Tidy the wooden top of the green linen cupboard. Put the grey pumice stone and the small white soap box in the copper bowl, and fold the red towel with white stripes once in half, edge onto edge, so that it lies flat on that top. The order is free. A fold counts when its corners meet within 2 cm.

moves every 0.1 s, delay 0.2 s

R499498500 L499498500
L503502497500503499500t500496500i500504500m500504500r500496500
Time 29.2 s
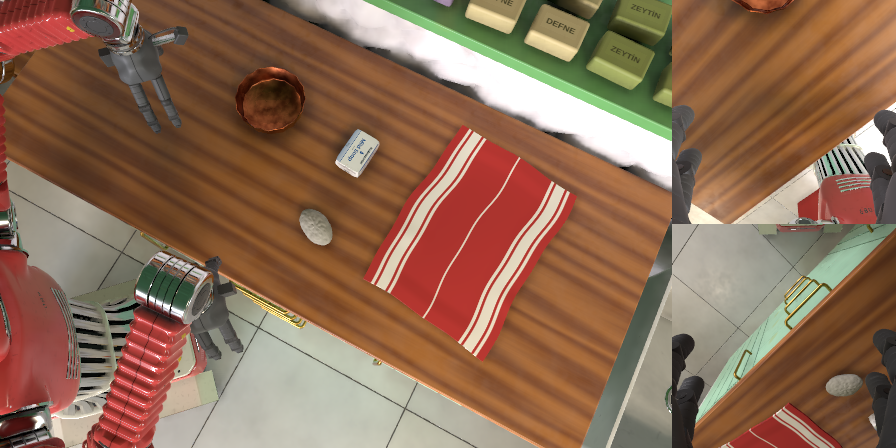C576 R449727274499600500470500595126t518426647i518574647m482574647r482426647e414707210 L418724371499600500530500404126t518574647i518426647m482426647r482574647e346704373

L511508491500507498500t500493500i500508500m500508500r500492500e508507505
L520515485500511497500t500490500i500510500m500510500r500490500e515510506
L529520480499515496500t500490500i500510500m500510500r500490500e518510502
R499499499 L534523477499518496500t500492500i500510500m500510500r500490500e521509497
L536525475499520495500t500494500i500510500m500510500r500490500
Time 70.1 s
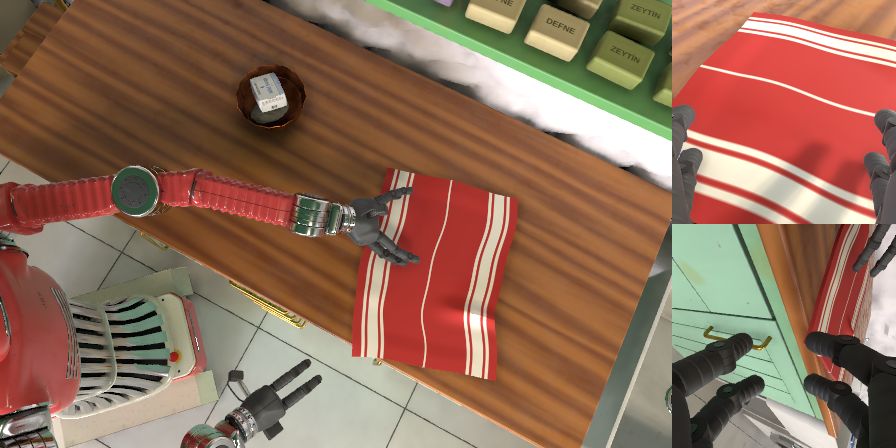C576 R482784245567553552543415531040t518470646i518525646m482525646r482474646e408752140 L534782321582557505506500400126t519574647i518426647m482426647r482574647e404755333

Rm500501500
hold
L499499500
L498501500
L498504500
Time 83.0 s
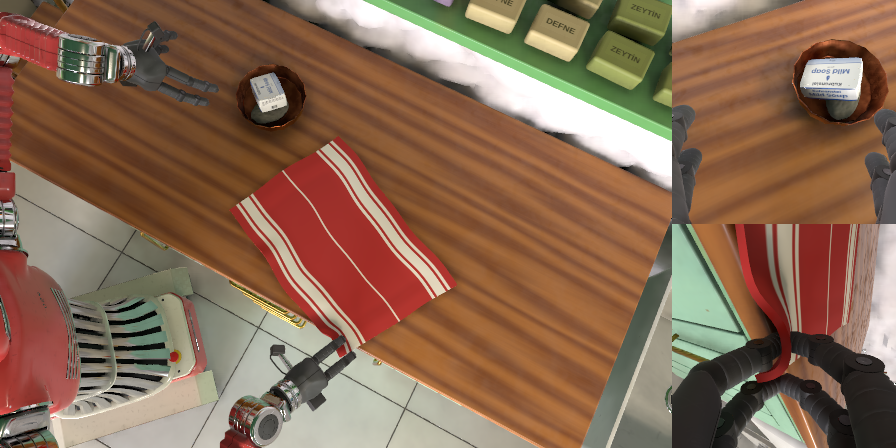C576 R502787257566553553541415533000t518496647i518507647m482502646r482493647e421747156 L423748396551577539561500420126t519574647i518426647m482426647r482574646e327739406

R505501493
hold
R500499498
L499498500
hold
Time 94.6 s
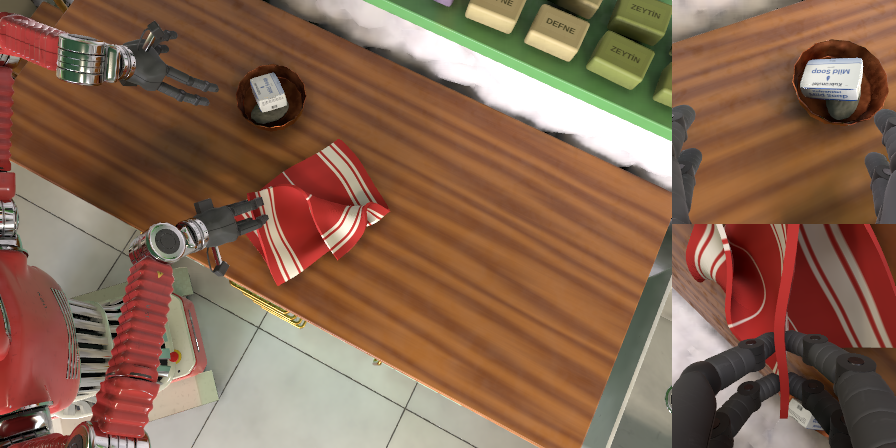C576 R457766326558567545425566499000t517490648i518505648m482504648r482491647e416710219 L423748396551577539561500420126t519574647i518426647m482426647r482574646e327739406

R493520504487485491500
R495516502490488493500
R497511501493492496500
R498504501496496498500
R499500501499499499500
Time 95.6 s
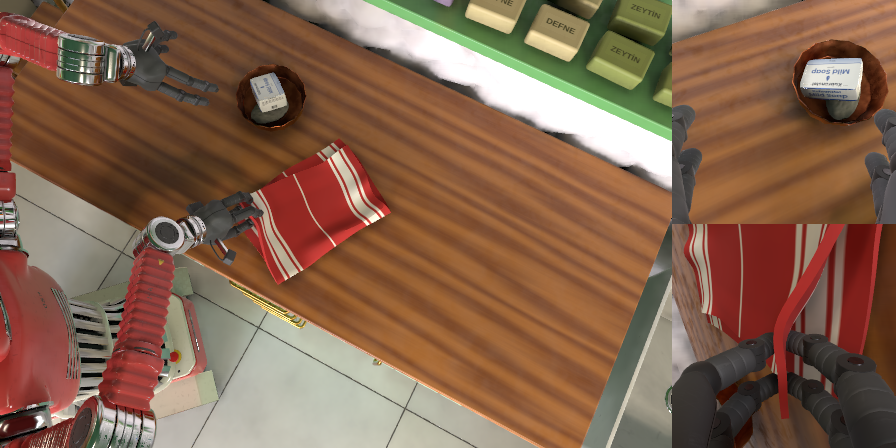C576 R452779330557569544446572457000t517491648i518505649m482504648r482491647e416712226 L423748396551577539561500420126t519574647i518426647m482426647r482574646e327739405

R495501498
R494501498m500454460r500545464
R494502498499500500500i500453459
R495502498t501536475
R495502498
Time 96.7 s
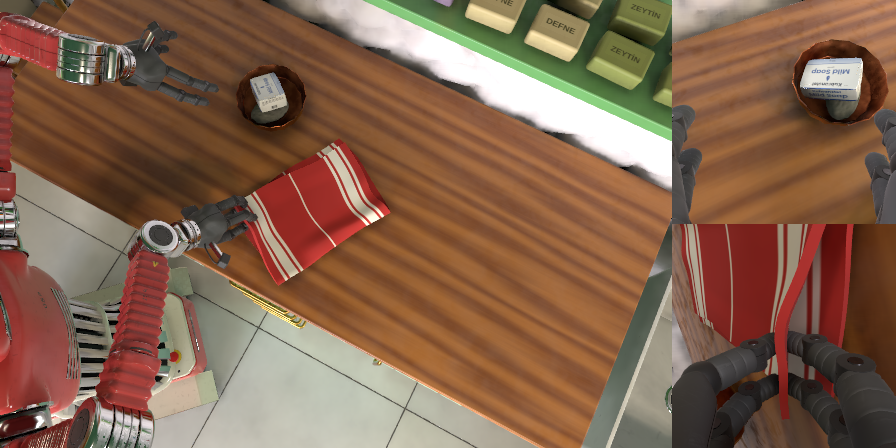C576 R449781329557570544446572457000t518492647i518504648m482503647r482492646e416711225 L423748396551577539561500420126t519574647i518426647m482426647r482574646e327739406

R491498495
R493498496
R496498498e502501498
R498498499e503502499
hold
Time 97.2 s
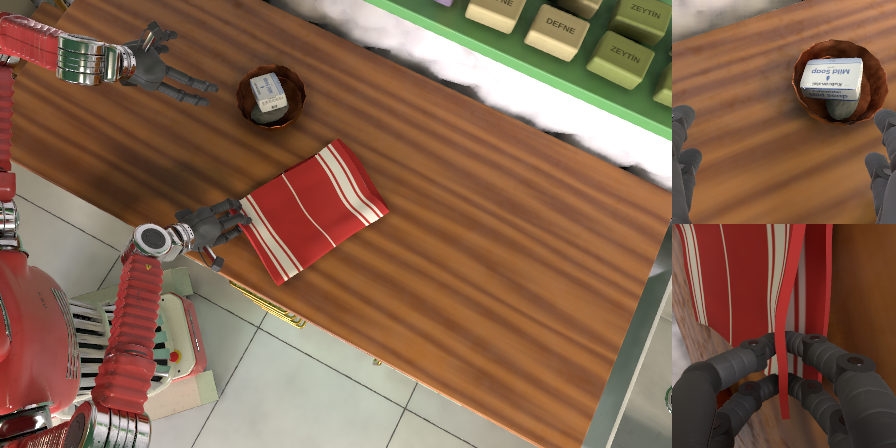C576 R446781327557570544446572457000t518492647i518504648m482503647r482492646e415710224 L423748396551577539561500420126t519574647i518426647m482426647r482574646e327739406

hold
R501498500t501535476i500454460m500455461r500545465
R503498500t501525484i500465474m500466475r500534477
R503498500t501504495i500493492m500494493r500509494
R501497500t501488499i500515498m500516499r500489500
R500496500t501486500i500517499m500519499r500485500
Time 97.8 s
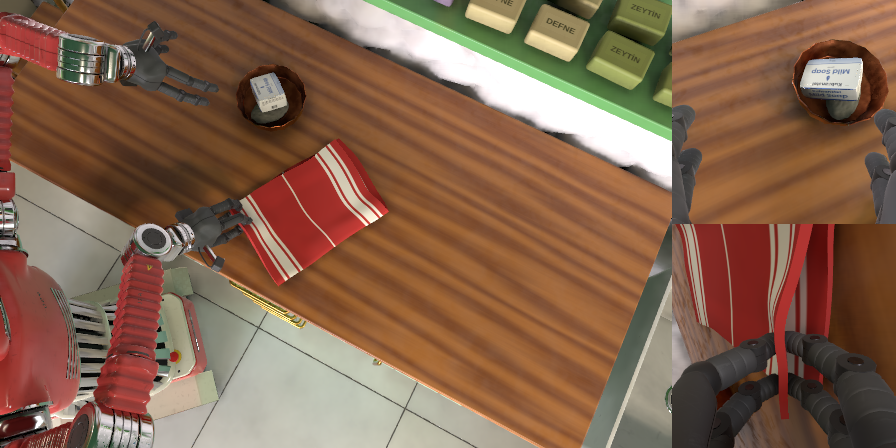C576 R447781327557570544446572456000t518492647i518504648m482503647r482492646e416711224 L423748396551577539561500420126t519574647i518426647m482426647r482574646e327739406

R500496500t500485501i500518500m500518500r500484501
R500496500t500494501i500509501m500509501r500492501
Rt500499500i500502500m500502500r500498500
Rt500502500m500498500r500501500
R499498499i500498500
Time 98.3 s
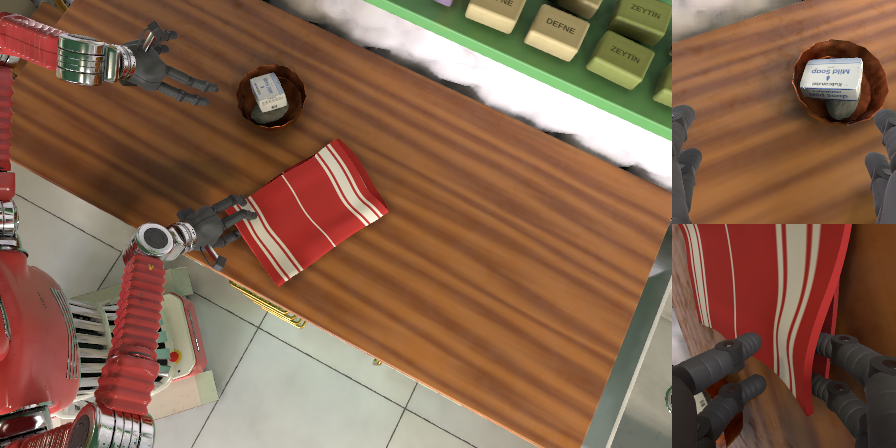C576 R447780327557570544446572456032t518476647i518524646m482524646r482477646e416711224 L423748396551577539561500420126t519574647i518426647m482426647r482574646e327739406

hold
hold
R492498495
R486498490
R484497487e501498489
R484496487e505503488
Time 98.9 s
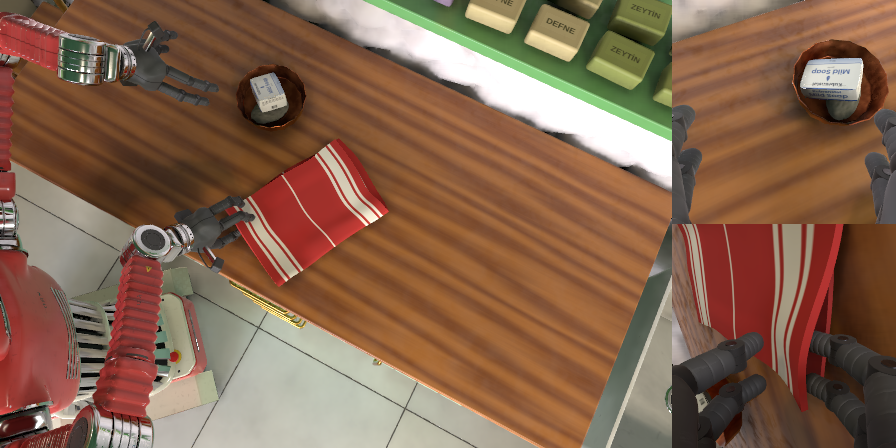C576 R445780325557570544446572456028t518478647i518522646m482522646r482478646e415710222 L423748396551577539561500420126t519574647i518426647m482426647r482574646e327739406

R486494488e503501488
R485492488e499497489
R483484486e502500485
R483478483e502500481
R491474480e501500476
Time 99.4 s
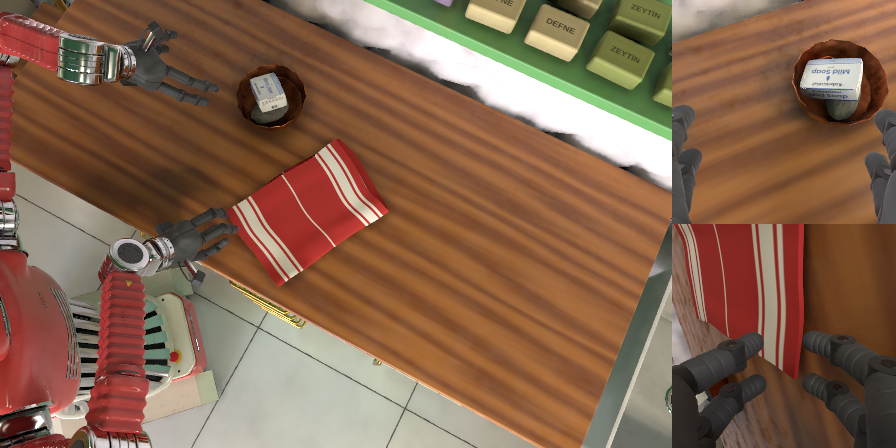C576 R437777319557569544446572456028t518478647i518522646m482522646r482478646e416710216 L423748396551577539561500420126t519574647i518426647m482426647r482574646e327739406

R497470477e504504471
R501470474e503504468
R503473475e504506470
R502478481e506509478
R502486487e504507486
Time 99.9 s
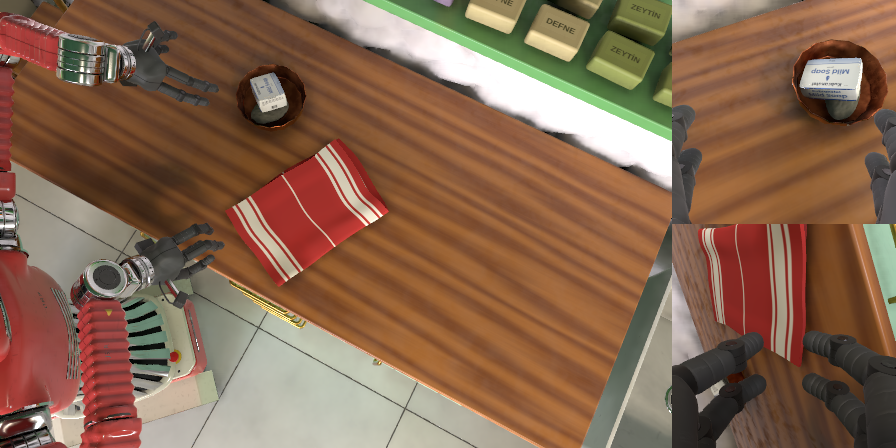C576 R434763307557569544446572457028t518478647i518522646m482522646r482478646e418711202 L423748396551577539561500420126t519574647i518426647m482426647r482574646e327739406

R501493494e501502493
Re500500498
hold
hold
hold
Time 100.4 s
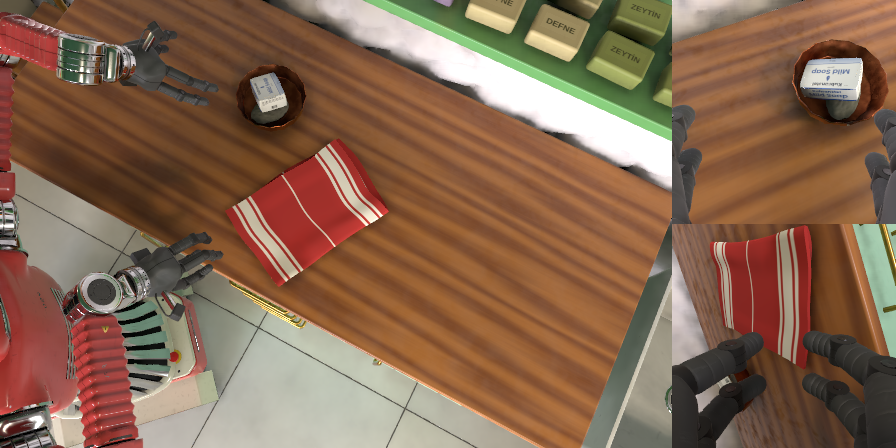C576 R435758302557570544446572456028t518478647i518522646m482522646r482478646e419713195 L423748396551577539561500420126t519574647i518426647m482426647r482574646e327739406

hold
Rt500496500i500504500m500504500r500497500
Rt500493500i500507500m500507500r500493500
Rt500490500i500510500m500510500r500490500
R499498499t500490500i500511500m500511500r500489500
Rt500489500i500512500m500512500r500489500
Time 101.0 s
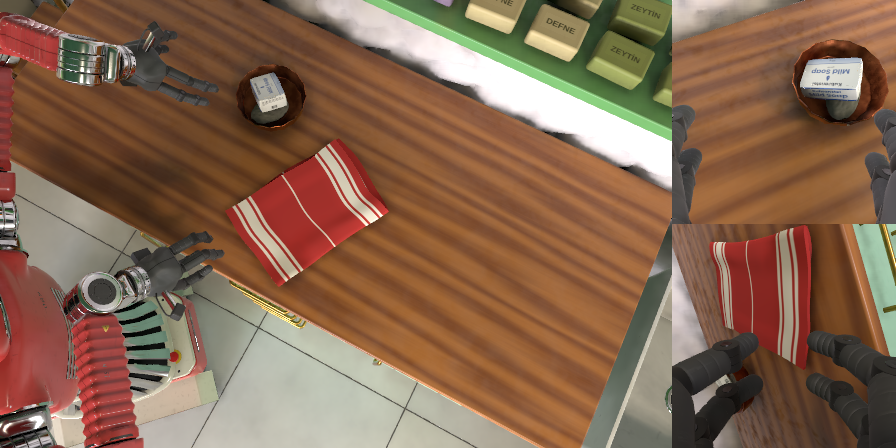C576 R435758302557570544446572456038t518473647i518526646m482527646r482473646e419713195 L423748396551577539561500420126t519574647i518426647m482426647r482574646e327739406

Rt500489500i500512500m500512500r500488500
Rt500489500i500512500m500512500r500488500
Rt500489500i500512500m500511500r500488500
Rt500489500i500511500m500511500r500489500
Rt500489500i500511500m500511500r500489500
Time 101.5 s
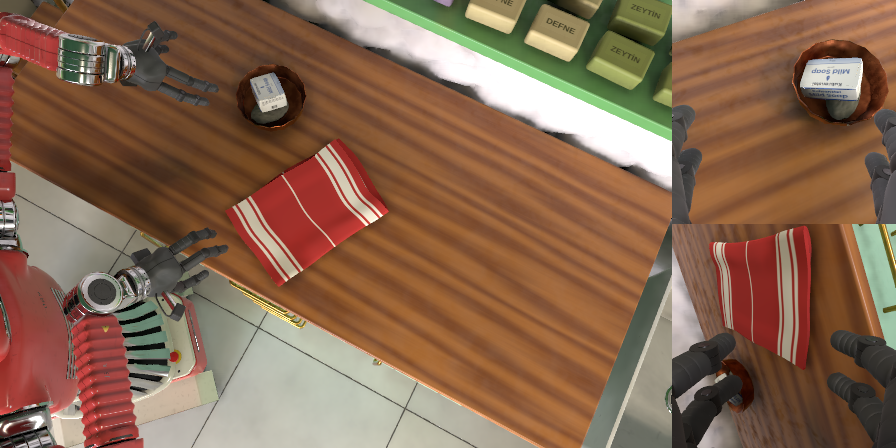C576 R435758302557570544446572456073t518455647i518544647m482544647r482456647e419713195 L423748396551577539561500420126t519574647i518426647m482426647r482574646e327739406

Rt500489500i500511500m500512500r500489500
Rt500489500i500512500m500512500r500488500
Rt500488500i500512500m500511500r500488500
Rt500490500i500511500m500511500r500489500
Rt500493500i500510500m500510500r500490500
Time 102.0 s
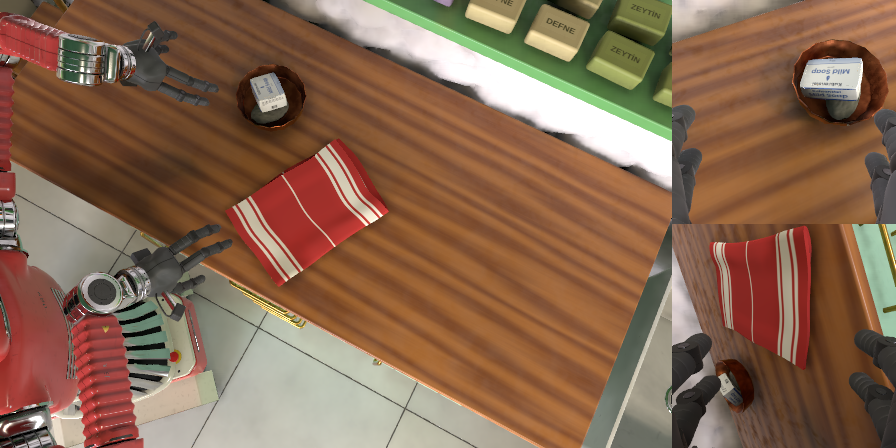C576 R435758302557570544446572456109t518437647i518562647m482562647r482438647e419713195 L423748396551577539561500420126t519574647i518426647m482426647r482574646e327739406

Rt500495500
hold
hold
hold
hold
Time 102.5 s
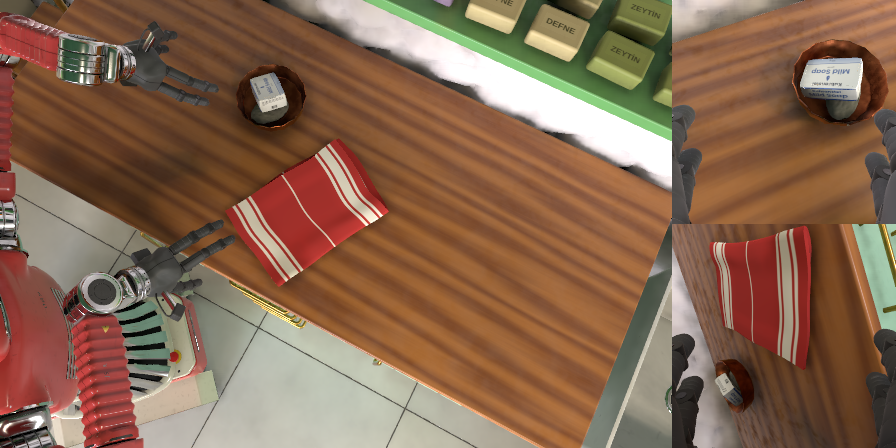C576 R435758302557570544446572456126t518426647i518574647m482574647r482426647e419713195 L423748396551577539561500420126t519574647i518426647m482426647r482574646e327739406

hold
hold
hold
hold
hold
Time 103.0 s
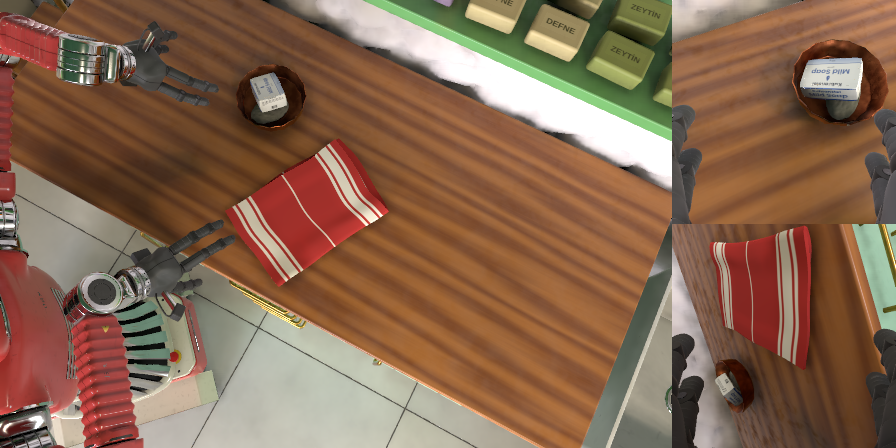C576 R435758302557570544446572456126t518426647i518574647m482574647r482426647e419713195 L423748396551577539561500420126t519574647i518426647m482426647r482574646e327739406

hold
hold
hold
hold
hold
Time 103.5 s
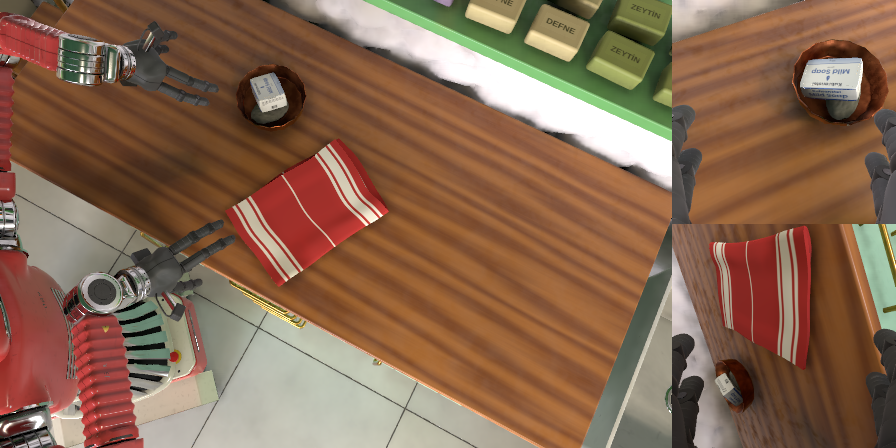C576 R435758302557570544446572456126t518426647i518574647m482574647r482426647e419713195 L423748396551577539561500420126t519574647i518426647m482426647r482574646e327739406

done
